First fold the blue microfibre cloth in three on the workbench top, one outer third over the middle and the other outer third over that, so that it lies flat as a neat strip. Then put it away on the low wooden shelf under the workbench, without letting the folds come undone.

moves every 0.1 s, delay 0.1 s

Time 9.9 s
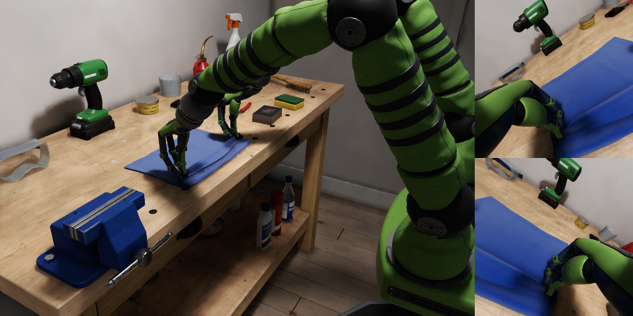C526 R499622546504600498413504550000t513528646i524542643m505544644e606522539 L467622488503600497586496450000t516474647i525459643m507458644e550519420

hold
Rt503530496i494487492m501492495 Lt501470496i494511493m498508494
Rt502514500i498500497m501503498 Lt500485499i498500497m499496497
Rt502496501i501515500m501513500 Lt500502500i499484500m499487499
Rt503489500i501518500m500517499 Lt500509500i501482501m500482500
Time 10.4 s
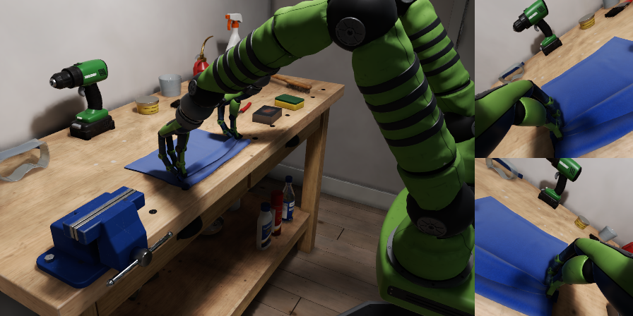C526 R499622546504600498413504550002t512530646i523546643m506548644e606522539 L467622488503600497586496450002t515471646i523455643m506454644e550519420

Rt502485500i499518501m500515500 Lt500513500i500480501m499482500
Ri499510500m500509500 Li500489501m500489500
Rt500497500i500503500m500502500 Lt500503500i499496500m500496500
Ri500499500
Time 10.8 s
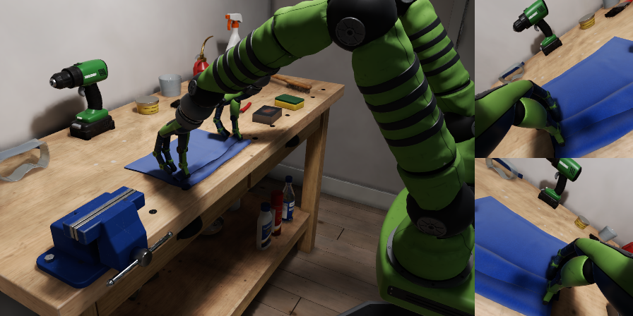C526 R499622546504600498413504550032t515517647i523565643m506565644e606522539 L467622488503600497586496450032t515482647i524435644m506435643e550519420

Li500501500m500501500
Li500501500m500501500
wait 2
R498499502 L498499502
R492500505 L492499505
R486500509 L486500509501499500500
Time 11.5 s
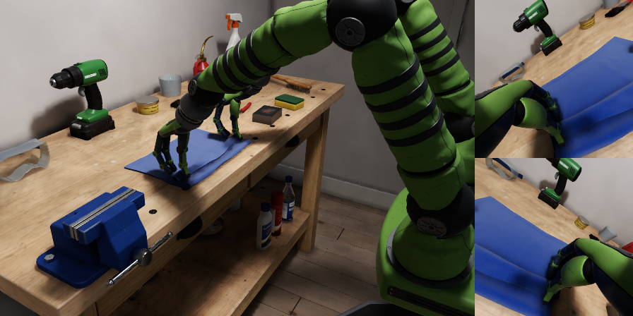C526 R499622547504600498413504550031t515518647i523563644m506564643e606522539 L466622488503600497586496450031t515482647i523436644m506436643e550520420

R483501511 L482500511
R481500512 L481500512
R481500512500499501500 L481500513
R480499513 L481499512
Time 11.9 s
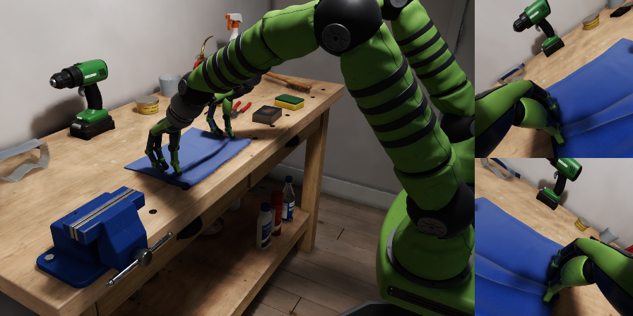C526 R493623550504600498413504550031t515518647i523563644m506564643e602525541 L460623492503600498587497450031t515482647i523436644m506436643e546522423

R481499513 L480499512
R479495513 L479495512
R478490513 L478489514
R474482514 L476482515500499500500
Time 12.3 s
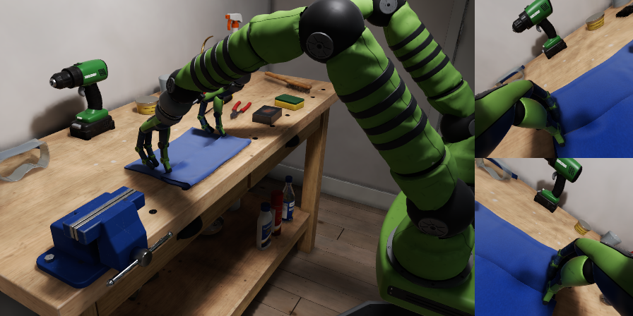C526 R487623553503600498413504549031t515518647i523563644m506564643e597530543 L454622495503600498587496451031t515482647i523436644m506436643e541526426

R471476515 L473476516
R470472516500499501500 L472473517
R471472515 L473472516501499500500
R478477513 L479477514
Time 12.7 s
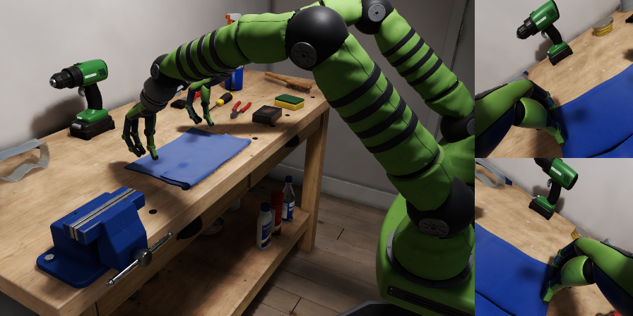C526 R476615559503600498413504549031t515518647i523563644m506564643e592535546 L444615501504600498587496451031t515482647i523436644m506437643e536530430

R487486507
hold
hold
L501498500
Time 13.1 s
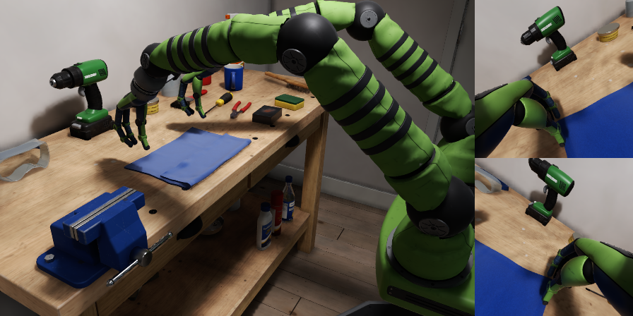C526 R471611561503600498413503548031t515518647i523563644m506564643e588540548 L439610503504600499588496452031t515482647i523436644m506437643e533533432

hold
R500500501 L500500501
R497508504 L497509504499500501500
R493518507500499500500 L494518506
R492525508 L493524507
R494526507 L494525505
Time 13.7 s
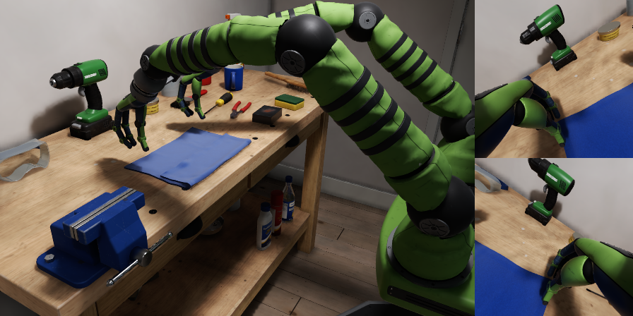C526 R470612562503600498413503548031t515518647i523563644m506564643e587541548 L438612504503600499588497452031t515482647i523436644m506437643e532534434

R497523504 L497523503
R499522503 L499522501
R500520501 L500520501
R501517501 L501518500
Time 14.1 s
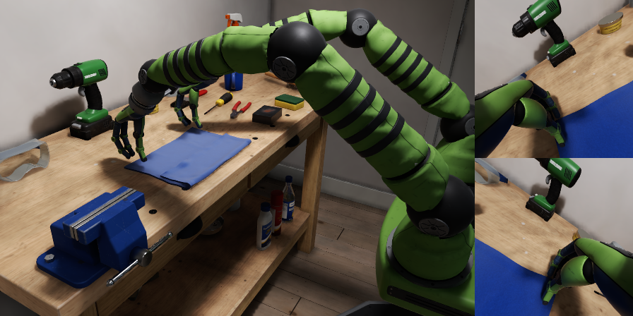C526 R468621564503600498412503548031t515518647i523563644m506564643e584545549 L436621506503600498588497452031t515482647i523436644m506437643e529537436

R502511500
L501504500
hold
hold
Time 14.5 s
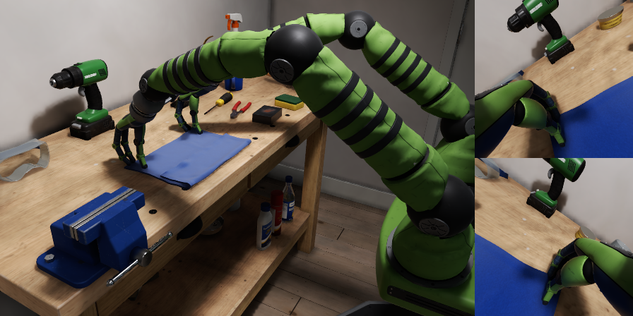C526 R468625564503600498412503548031t515518647i523563644m506564643e583546549 L436625506503600498588497452030t515482647i523437644m506437643e528538437

hold
R501502500t500505500i500495500m500496500 Lt500495500i500504500m500504500
L502502500
Ri500495500m500496500 Lt500495500i500504500m500504500
R501503500t500505500i500495500m500495500 Lt500495500i500504500m500504500
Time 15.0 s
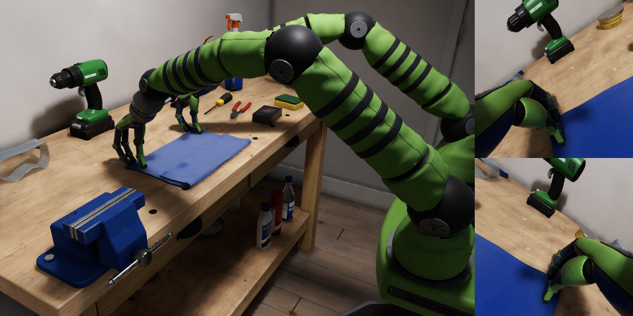C526 R468625564503600498412503548025t515520647i523560644m506561643e583546549 L436625506503600498588497452026t515480647i523439644m506439643e528538437

Rt500505500i500495500 Lt500495500i500504500m500504500
Rt500505500i500495500m500495500 L501503500t501495500i500504500m500504500
Rt500505500i500495500m500495500 Lt501495500i500504500m500504500
Rt500505500i500495500 Lt501495500i500504500m500504500
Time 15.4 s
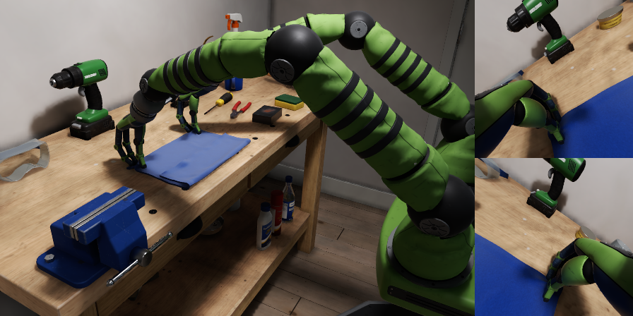C526 R468626564503600498412503548017t515523647i523554644m506556643e583546549 L436625506503600498588497452019t514477646i523444644m506444643e528538437

Rt500505500i500495500m500495500 L500502500t501500500i500504500m500504500
Rt500505500i500495500m500495500 Li500505500m500505500
Rt500505500i500495500m500495500 Li500505500m500505500
Rt501500500i500494500m500495500 Li500505500m500505500
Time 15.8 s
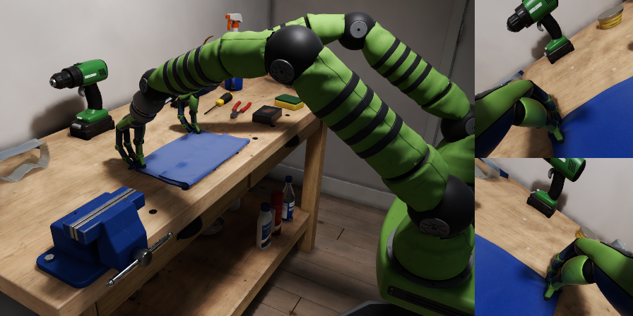C526 R468626564503600498412503548010t515525646i523549644m506550644e583546549 L436625506503600498588497452013t515477647i523449644m506449643e528538437

Ri500494500m500495500 Li500505500m500505500
R502502500i500495499m500495500 L502503499i500505500m500505500
R502502500m500494500 Li500506500m500506500
Rt500512500i497493496m499497498 Lt500499500i500503499m500501499
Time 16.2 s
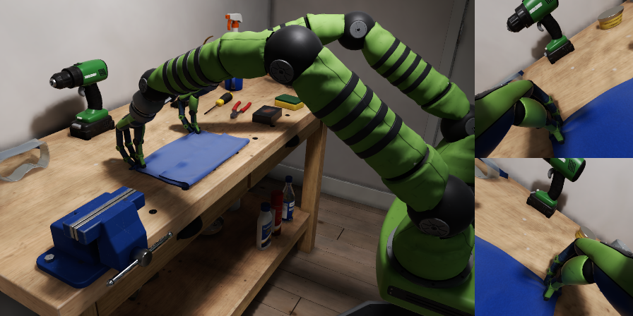C526 R468625564503600498412503548005t515524646i524543645m507545644e583546549 L436625506503600498588497452010t515478647i523453644m506453644e528538437

Rt501524499i495487493m499494496 L502502499t501487500i498508496m500505497
Rt502535496i494482490m499492494 Lt501474499i495514492m499508495
L501502500t502465497i495516491m499510495
R501503501t503533496i495482490 Li495516491m499509495
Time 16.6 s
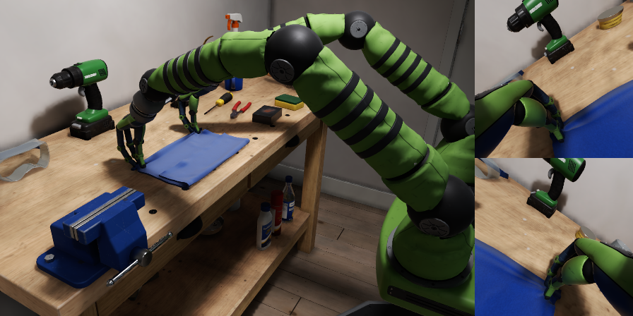C526 R468625564503600498412503547000t514527646i522542643m506542643e583546549 L436625506503600498588497452002t515475646i523458643m506457643e528538437

Rm499492495
Li498517491
L501503499t503468496i496516491
R502503501 Lm499509495
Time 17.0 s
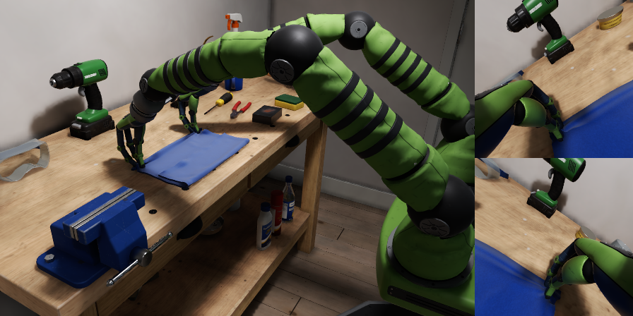C526 R468626564503600498412503548000t513528646i522541643m505542643e583546549 L436625506503600498588497452000t514473647i522459643m506457643e528538437

hold
hold
R507490497 L506490496499499500500
R513478493 L513478493
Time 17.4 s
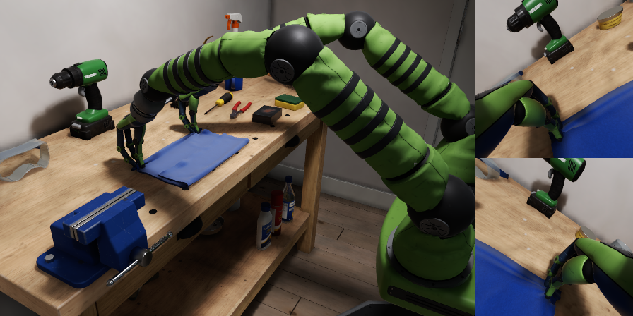C526 R468626564503600498412503548000t513528646i522541643m505542643e583546549 L436625506503600498588497452000t513473646i521459643m504458643e528538437

R522468488 L522467489m501509495
R529463484501501500500m500491495 L530463485
R535468481 L535468482
R538475478t504532496 L538475480i497516491
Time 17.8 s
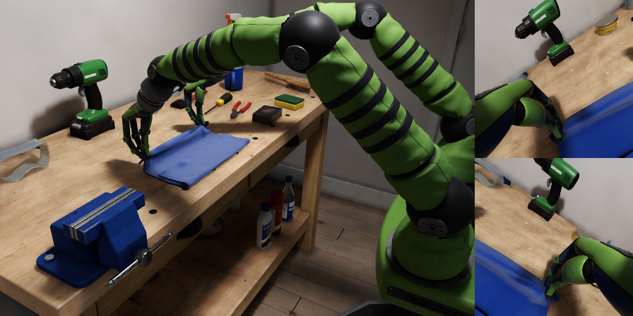C526 R474616560503600499412503548000t513528646i522541643m506543643e589539547 L443616502503600498588496453000t513473646i521459643m506457643e534532434

R541486477 L541486478
R543496477 L543495477m499510495
R543507477 L543506477t503468496
R541515478 L540515478
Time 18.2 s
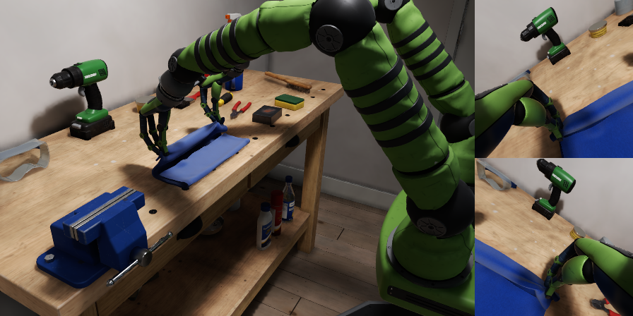C526 R488612553503600499413503548000t513528646i522541643m506543643e600528544 L456612495503600498588497453000t514473646i522459643m505457643e544523426

R534522481 L534522482
R525525486 L526525486
R515519492 L516519492
R508511496
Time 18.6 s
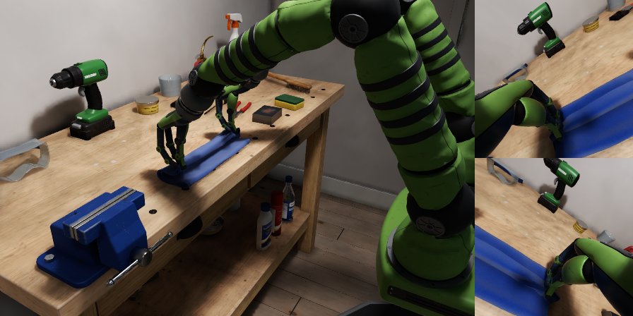C526 R498619547503600499413503548000t513528646i522541643m506543643e607522540 L467619490503600498588497453000t513473646i522459643m505458643e551519421

hold
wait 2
Ri495483491
Rt503521499i498493495m500500498 Lt503480499i499506495m501501497
Rt502500501i501513500m500514500 Lt502500501i501487500m502486500
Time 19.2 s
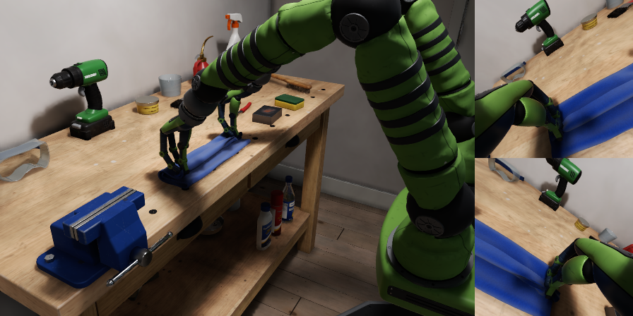C526 R499621546503600499413503548000t513528646i522541643m506543643e607522539 L468621489503600498588496453000t513473646i522459643m505458643e552518421

Rt502486500i501523501m500524501 Lt501514500i501480501m501475501
Rt501480499i500526500m500521500 Lt501519500i501475501m501479501
Ri500520500m500516501 Lt500517499i500481501m500484501
Rt500493499i500509499m500506500 Lt500506499i500490500m500494500
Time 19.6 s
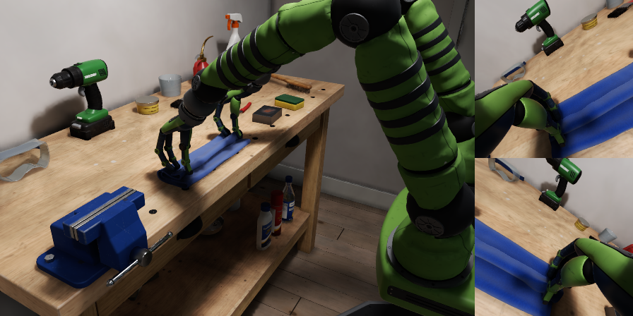C526 R499621546503600499413503548035t515515646i523565644m506566643e607522539 L468621489503600498588496453035t515485647i523436644m506434644e552518421

Ri500502500 Lm500498500
hold
Li500501500
Rt500499500i500499500
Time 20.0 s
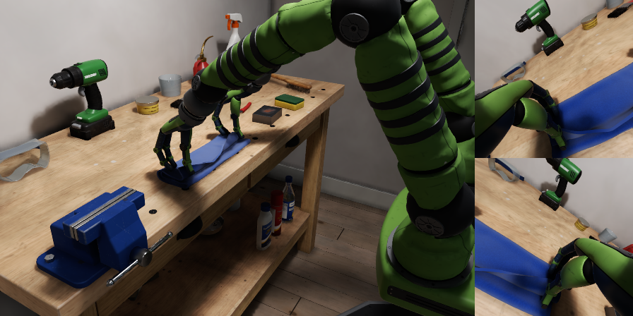C526 R499621546503600499413503548042t515513646i523570643m506570643e607522539 L468621489503600498588496453042t515487646i523430644m506430644e551518421

hold
R502499500 L502499499
R507499497 L507500496
R513500494 L513500493
R518500491499499500500 L518500491
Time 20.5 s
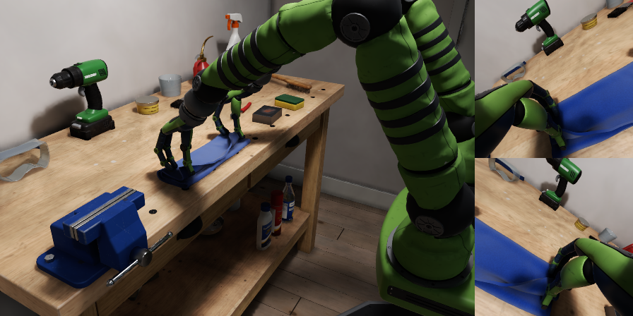C526 R500621546503600499413503548043t515512646i523569643m506570643e607521539 L469621488503600498588496453041t515487646i523431644m506430644e552518421

R520500489 L520500490
R521499489 L521500489501501500500
R521500489 L521500489
R521499489 L521498488
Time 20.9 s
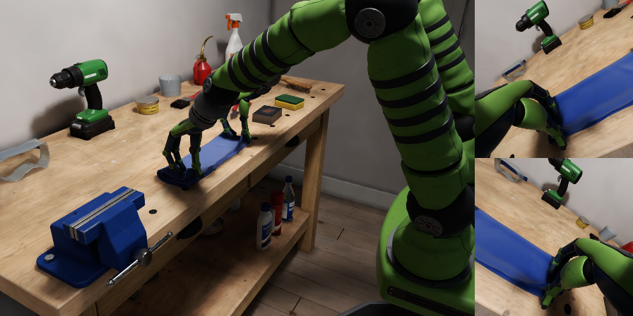C526 R506621542503600498412504548043t515512646i523569643m506570643e612519538 L475621485503600498588497452041t515487646i523431644m506430644e556516418

R519495490 L520495490
R514486493 L515486493
R508476497 L508476496
R502469500 L502469500
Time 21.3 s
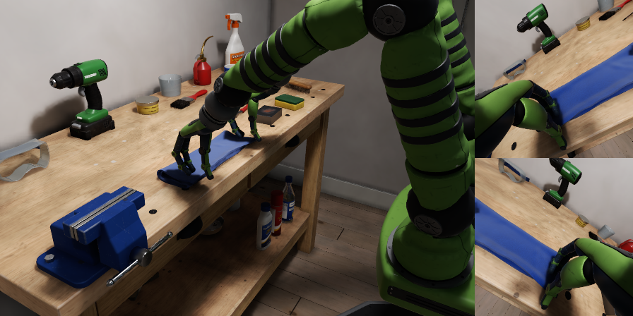C526 R512619539503600498412504548043t515512646i523569643m506570643e617516537 L481619482503600499588497452041t515487646i523431644m506430644e561514413

R499468501 L499467501
R499476501 L499476502
R500486501
L500495501
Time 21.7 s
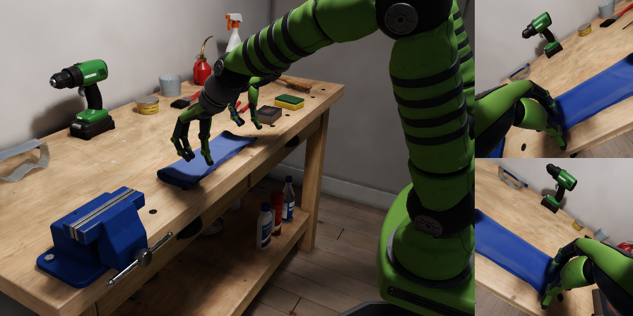C526 R511610540503600498412504548043t515512646i523569643m506570643e620515539 L480610482503600499588497452041t515487646i523431644m506430644e564513410

hold
R501499500
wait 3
L501500500
hold
hold
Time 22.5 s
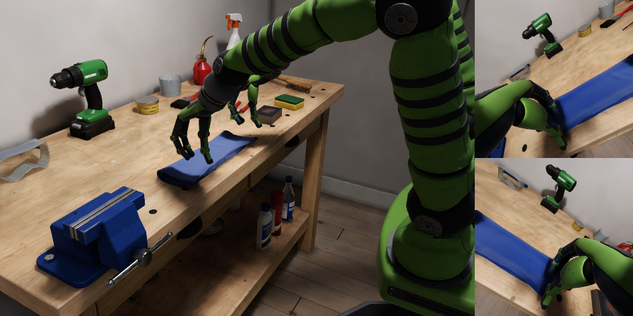C526 R511609540503600498412504548043t515512646i523569643m506570643e621514539 L480609482503600498588497452041t515487646i523431644m506430644e564513410

R498503502500495500500 L497502502500503500500
R494506504500490500500 L492505504500506500500
R490509506500484500500 L487509505500509500500
R489511507500482501500 L485511506500511500500
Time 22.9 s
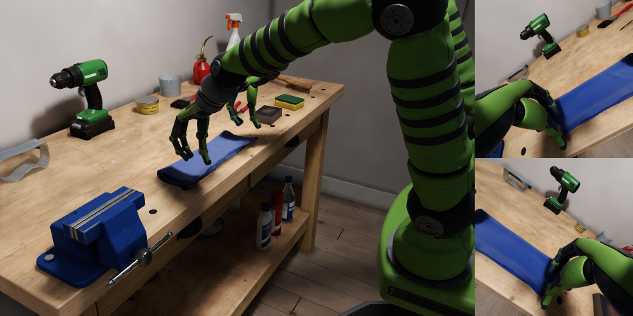C526 R510610540504600499409504542043t515512646i523569643m506570643e620515540 L478610483503600498586496449041t515487646i523431644m506430644e563514411

R489512507500481501500 L484512506500512500500
R489513507500482501500 L485513506500511500500
R490515506499484500500 L487514506500510500500
R492516505499487500500 L489516505501508500500
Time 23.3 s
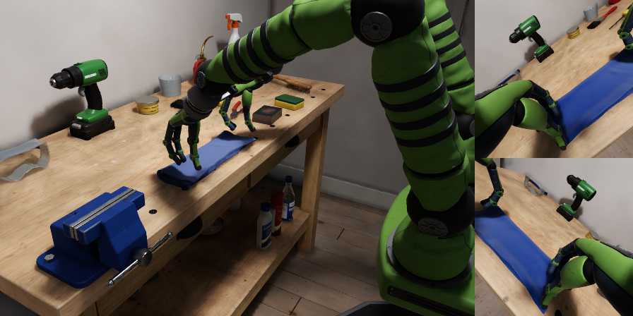C526 R506615543504600500402503522043t515512646i523569643m506570643e617518547 L473615485503600497578496438041t515487646i523431644m506430644e557516413

R496518504499491500500 L493518503501506500500
R498520502500494501500 L497520501
R500520500 L500520501
R501518500 L501517500
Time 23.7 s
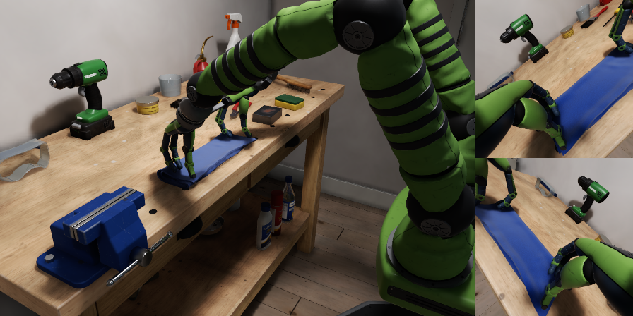C526 R504621544504600500401504511043t515512646i523569643m506570643e613521552 L470621486503600498574496433041t515487646i523431644m506430644e551519414

R501511500 L501512500
hold
R502503500
Rm500500501 L501503500499500500500i500499500
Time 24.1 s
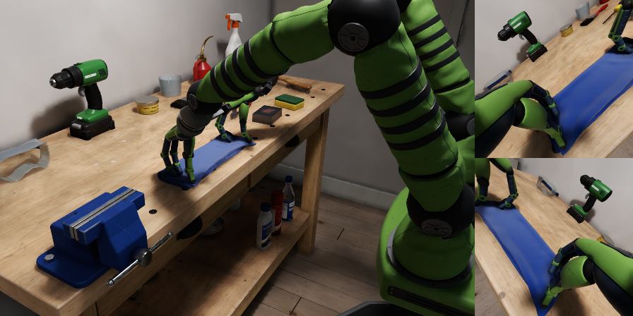C526 R504624544503600500401503511042t515512646i523569643m506569643e611522551 L470624486503600498574497433041t515487646i523432643m506431643e549520415

Ri500501501 Lt500502500i500499501
Li500498501
Rt500501500
Rt500505500i500495500m500495500 Lt500495500i500504500m500504500
hold
